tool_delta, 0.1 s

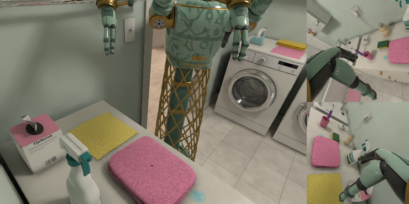R -121 204 610, 2 100 -3, 9 -3 -100, 81, tips 13 -10 103, 18 89 104, 3 90 105. L 230 166 533, 0 100 0, -6 0 100, 81, tips 13 10 103, 18 -89 104, 3 -89 105. Camera 1372, 4 56 83, 100 -7 0

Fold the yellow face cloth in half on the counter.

R505532534493503497500 L500499500
